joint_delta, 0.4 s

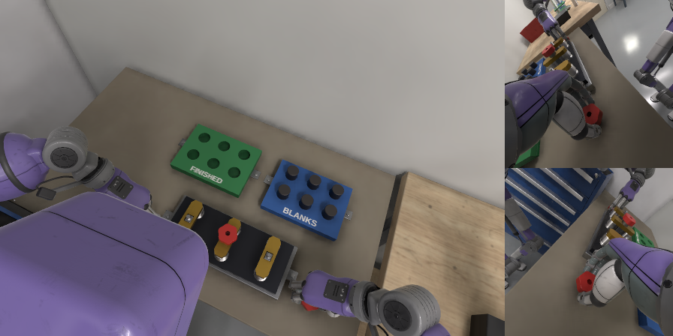R joints 144 78 -113 121 123 -62 -56, 388 -213 24, 0 0 -100, -1 100 0, 36, tips 14 20 125, 24 71 125, 6 72 125, -11 43 55. L joints 127 79 -93 121 120 -66 -53, 388 216 25, 0 0 -100, 0 100 0, 37, tips 15 -19 124, 24 -70 124, 6 -71 126, -10 -43 56. Torso joints 330. Camera 262 -84 709, 46 15 -87, 42 -91 7

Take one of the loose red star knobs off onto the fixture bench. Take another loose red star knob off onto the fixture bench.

R500501500502497503505511t500493500i500507500m500507500r500499502 L500500500501499500500510t500506500i500492501m500492500r500501502
